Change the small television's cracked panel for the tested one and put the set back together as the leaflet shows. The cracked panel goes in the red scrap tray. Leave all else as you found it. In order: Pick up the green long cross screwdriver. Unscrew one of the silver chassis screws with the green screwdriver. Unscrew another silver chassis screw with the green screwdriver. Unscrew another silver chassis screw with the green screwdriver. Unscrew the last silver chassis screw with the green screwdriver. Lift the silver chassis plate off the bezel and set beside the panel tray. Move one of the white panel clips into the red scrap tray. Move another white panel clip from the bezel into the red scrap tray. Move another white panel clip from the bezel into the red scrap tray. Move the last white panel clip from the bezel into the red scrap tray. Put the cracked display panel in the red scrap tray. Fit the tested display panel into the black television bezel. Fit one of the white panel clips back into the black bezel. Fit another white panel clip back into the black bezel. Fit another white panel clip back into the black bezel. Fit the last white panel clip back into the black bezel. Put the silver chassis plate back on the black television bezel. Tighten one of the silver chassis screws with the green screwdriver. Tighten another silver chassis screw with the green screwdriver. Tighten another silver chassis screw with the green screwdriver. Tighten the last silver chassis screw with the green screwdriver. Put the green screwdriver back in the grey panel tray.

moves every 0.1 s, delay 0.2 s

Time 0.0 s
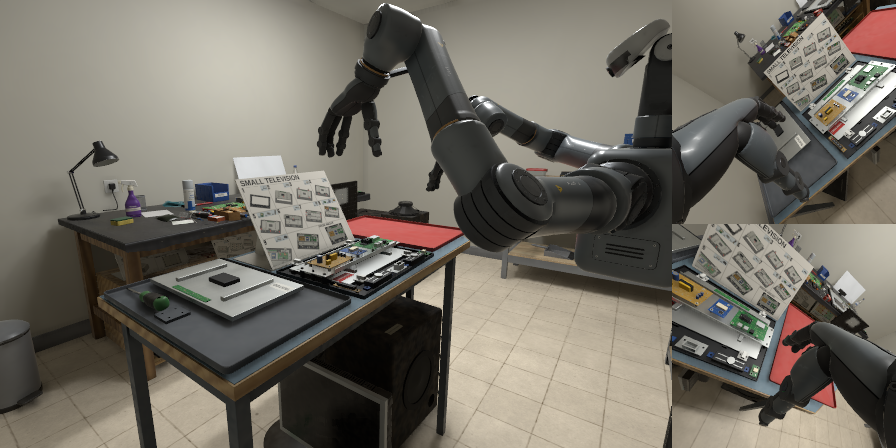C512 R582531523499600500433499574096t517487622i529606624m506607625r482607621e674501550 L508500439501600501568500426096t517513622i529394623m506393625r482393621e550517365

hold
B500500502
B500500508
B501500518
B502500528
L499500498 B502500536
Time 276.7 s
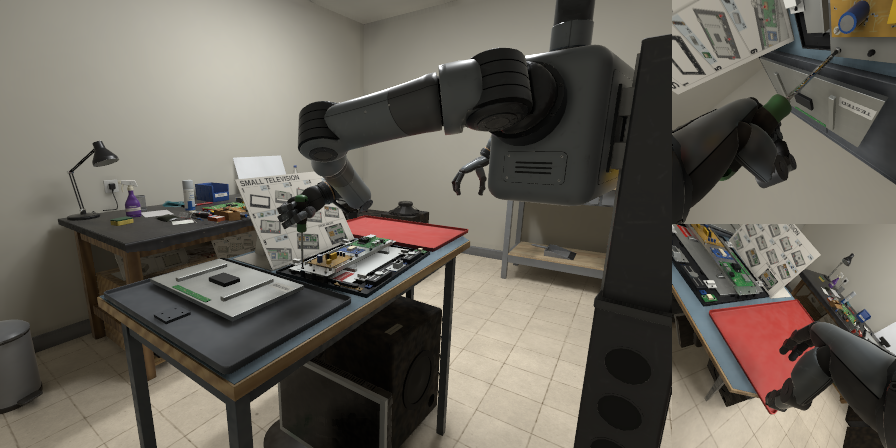C512 R625543594499600499403499523063t516507623i527586625m506586625r484586621e691465522 L464546476455520413579463450000t523465594i525458569m506461567r487464560e492492425

L496492504499511500500
L495493506500517500500
L494496506500519500500
L494498507500519500500
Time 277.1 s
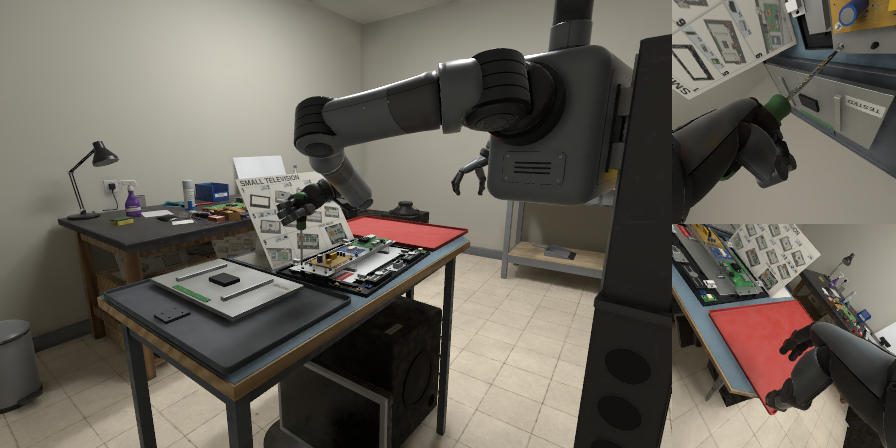C512 R624543595499600499403499522063t516507623i527586625m506586625r484586621e691465522 L462544477445519419572462442000t523465594i525458569m506461567r487464560e491490423

L494500508500519500500
L495500508501519500500
L496500508501519500500e495488483
L496499507500519500500e496487484
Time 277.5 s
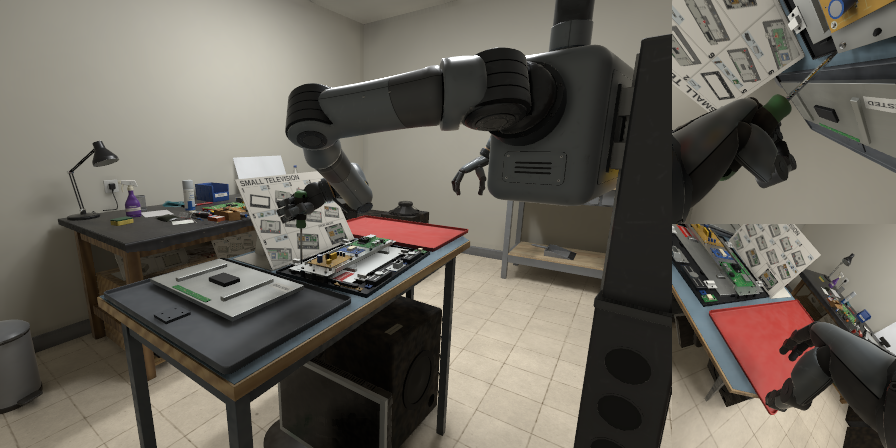C512 R625543594499600499403499522063t516507623i527586625m506586625r484586621e691465522 L459543481424519438552462424000t523465594i525458569m506461567r487464560e488486416

L497499508500519500500
L497500509500519500500
L498501509500519500500
L498500508500519499500
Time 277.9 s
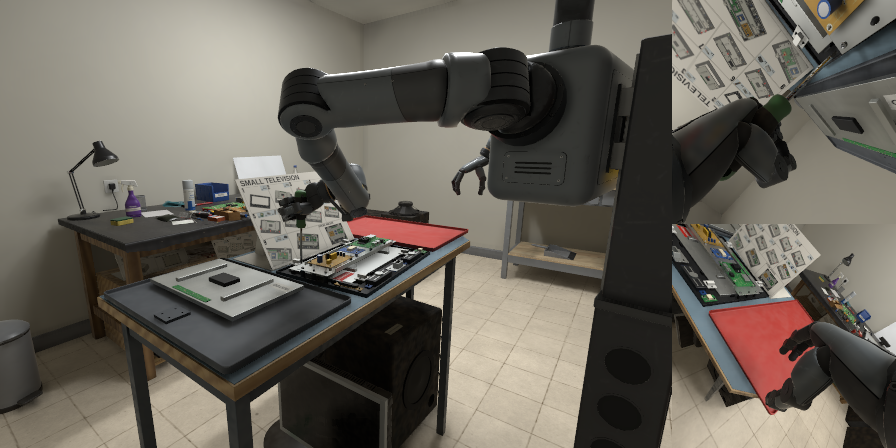C512 R625543594499600499403499523063t516507623i527586625m506586625r484586621e691465522 L457543486409519463529463412000t523465594i525458569m506461567r487464560e486481409

L500500507500519499500
L501499507501519500500
L501500508500519500500e500491483
L500500509500519499500
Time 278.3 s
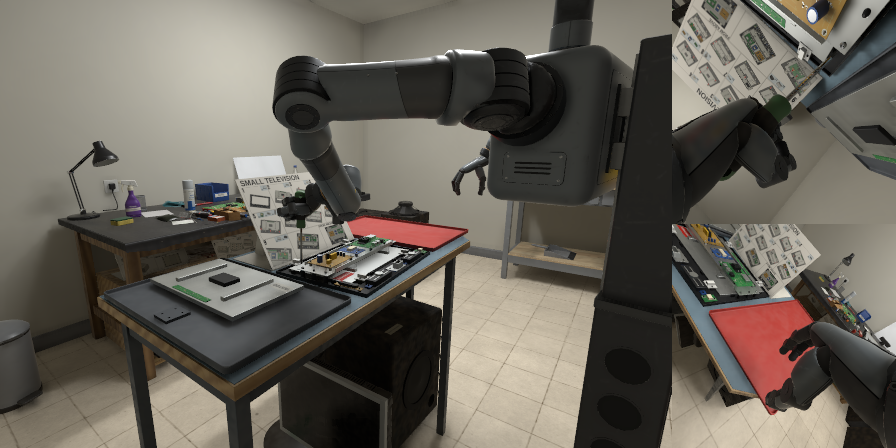C512 R625543594499600499403499522063t516507623i527586625m506586625r484586621e691466522 L456543491402519490502463407000t523465594i525458569m506461567r487464560e486478401

L501499509500519499500
L502499508501519500500
L502499508501519500500
L502500507500519500500
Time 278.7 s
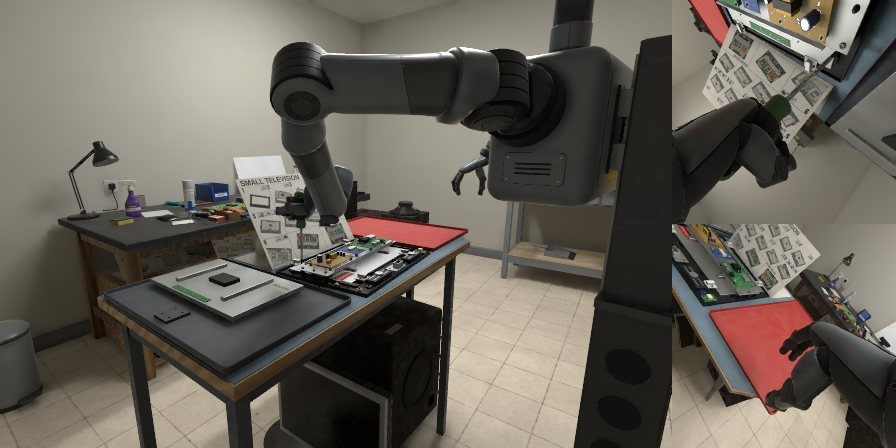C512 R625543594499600499403499523063t516507623i527586625m506586625r484586621e691466522 L457543496403519518476462411000t523465594i525458569m506461567r487464560e486475394

L504500507500519499500
L505499507500519499500
L505499506500518499500e502507487
Re500500501 L506500506501518499500e502514487
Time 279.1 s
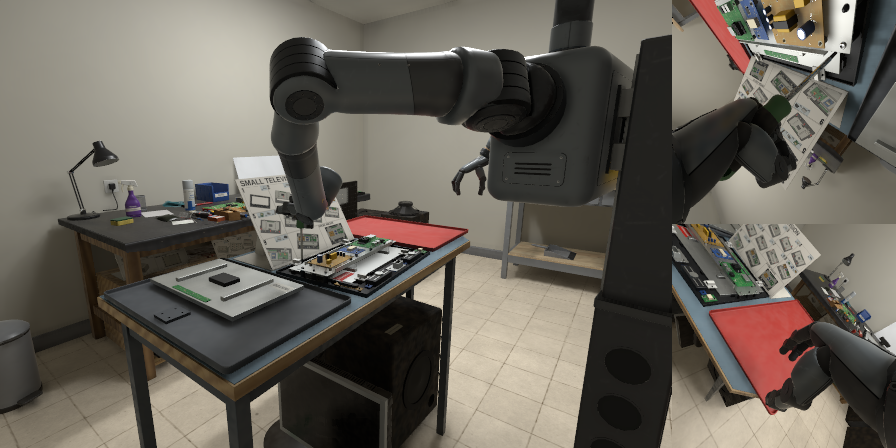C512 R625543594499600499403499523063t516507623i527586625m506586625r484586621e691466522 L459543500413519545452463421000t523465594i525458569m506461567r487464560e487475387

L507499506501515499500e503519488
Re501502501 L502501503500509500500e503518490
Re499497500 L501501502499506500500e500499502
L500500502499506500500e497475513
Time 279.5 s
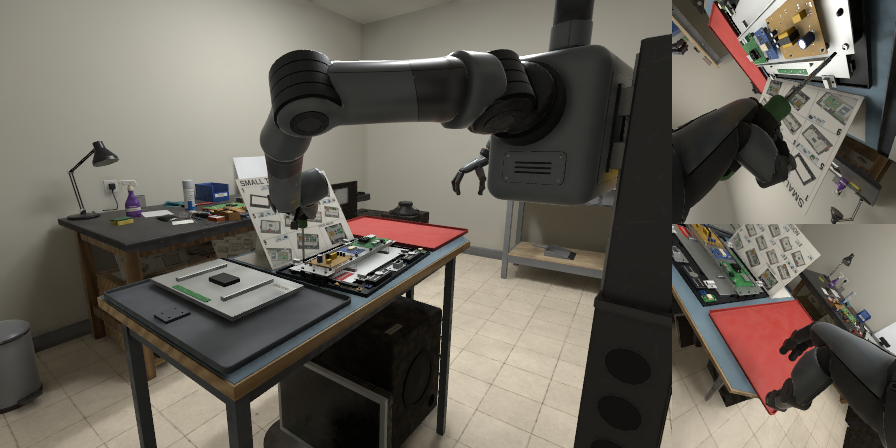C512 R625543594499600499403499522063t516507623i527586625m506586625r484586621e691466522 L462543504426519564434463434000t523465594i525458569m506461567r487464560e488480382

L501499503500507500500
L503500503500508499500
L506500504499512499500
L507500504499517499500
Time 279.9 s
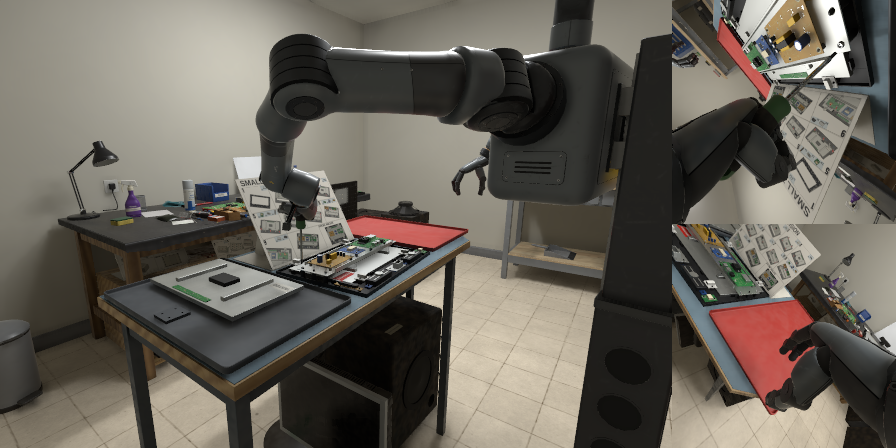C512 R625543594499600499403499523063t516507623i527586625m506586625r484586621e691466522 L463543505432518571429463441000t523465594i525458569m506461566r487464560e487475385

L507500504499519500500
L508501503499519500500
L509500503499519499500
L509500502499518499500
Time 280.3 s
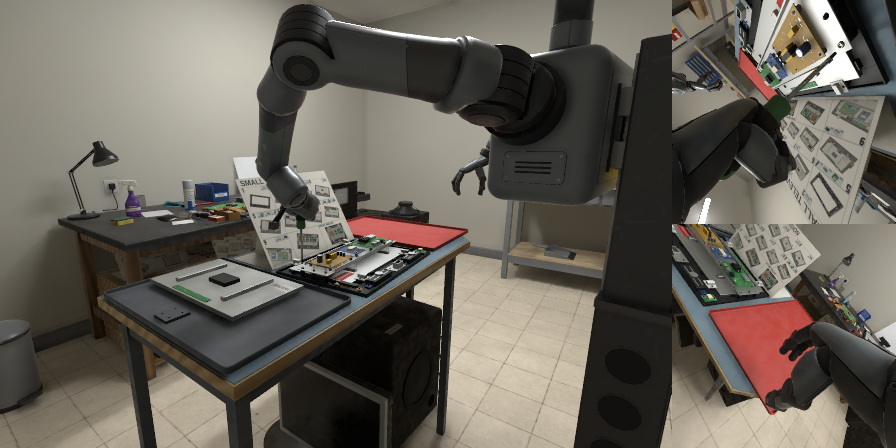C512 R625543594499600499403499523063t516507623i527586625m506586625r484586621e691466522 L466543507452518586416462461000t523465594i525458569m506461566r487464560e487463395

L509500501500518500500
L509500501500519500500
L509499501500519500500
L509499500500519500500
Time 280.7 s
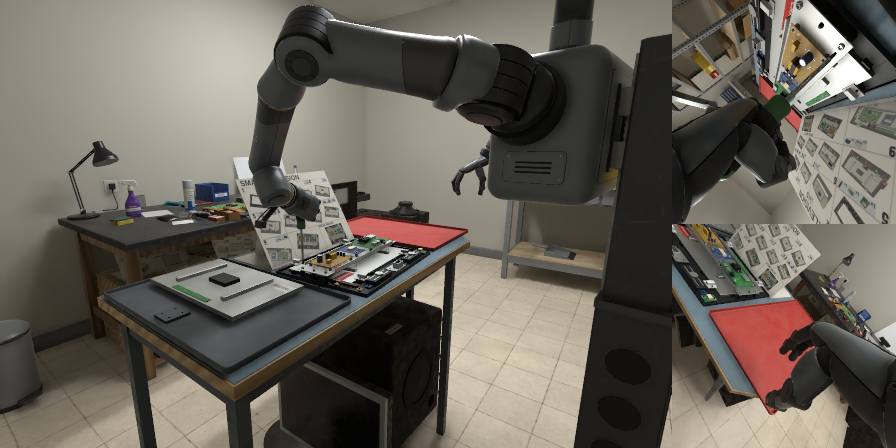C512 R625543594499600499403499523063t516507623i527586625m506586625r484586621e691466522 L471543508478519596408463486000t523465594i525458569m506461566r487464560e488460403

L509500499499519500500
L508500499500519500500
L508500498500518500500e503508522
L508500497500518500500
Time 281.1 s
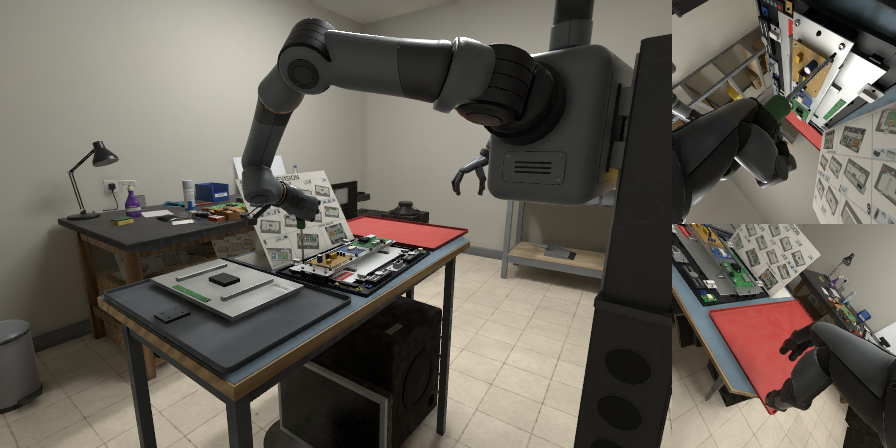C512 R625543594499600499403499523063t516507623i527586625m506586625r484586621e691466522 L476543508507520598408463514000t523465594i525458569m506461566r487464560e488462411

L508499497500519500500
L508500496500519500500e506511524
L507501495500519500500e508512526
L507501495500519500500
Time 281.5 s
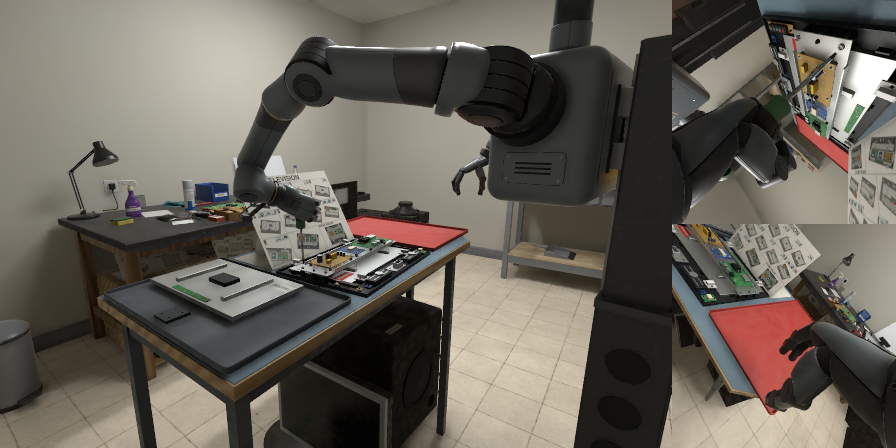C512 R625543594499600499403499523063t516507623i527586625m506586625r484586621e691466522 L481543507534519592416463539000t523465594i525458569m506461566r487464560e490466420

L507500495500518500500
L506499495500517500500
L504500497500510500500
hold
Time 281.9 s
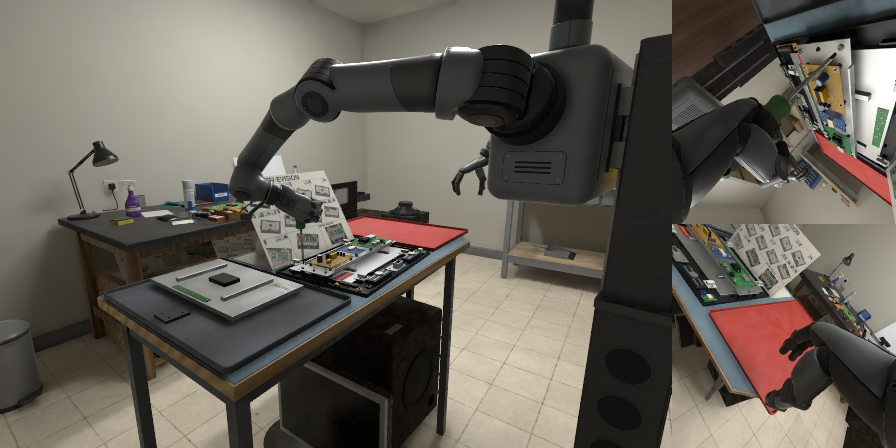C512 R625543594499600499403499523063t516507623i527586625m506586625r484586621e691466522 L485543504558519579430463561000t523465594i525458569m506461566r487464560e493472430

hold
hold
L500501499500500501500
L500503500499500502500
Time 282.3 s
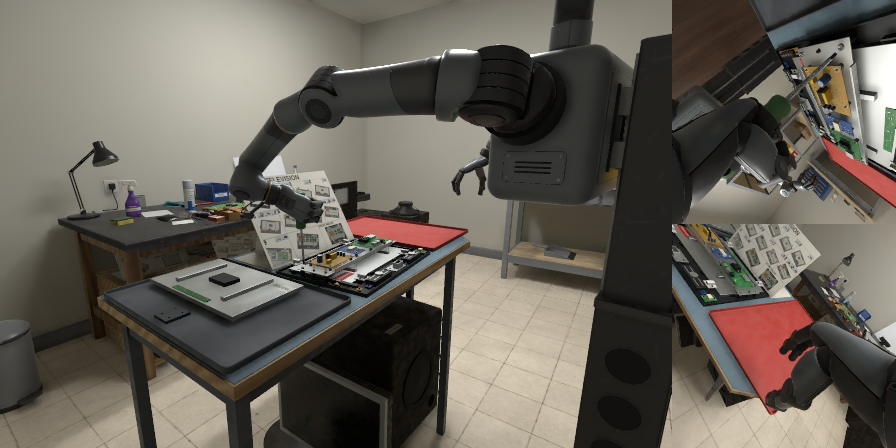C512 R625543594499600499403499523063t516507623i527586625m506586625r484586621e691466522 L486543503563519575433463565000t523465594i525458569m506461566r487464560e494475433

L500503500499500502500
L501502500499500502500
L501502500
L500502500
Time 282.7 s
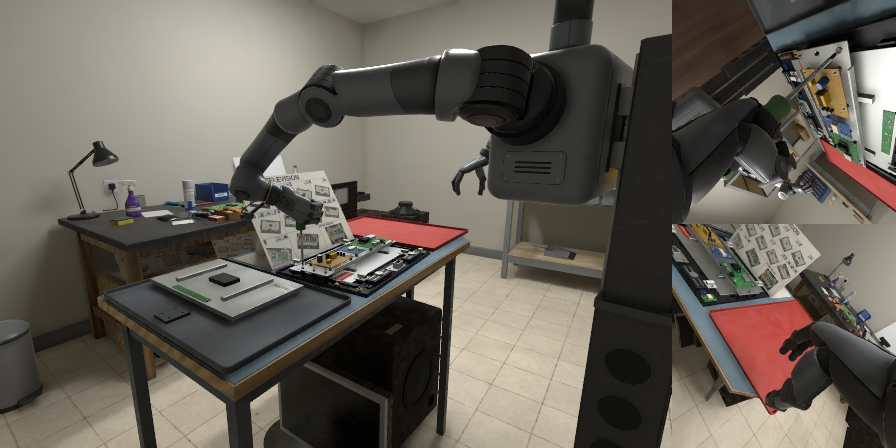C512 R625543594499600499403499523063t516507623i527586625m506586625r484586621e691466522 L486545503562521575434462565000t523465594i525458569m506461566r487464560e494475433

L500502499
L500502499
hold
L500500500
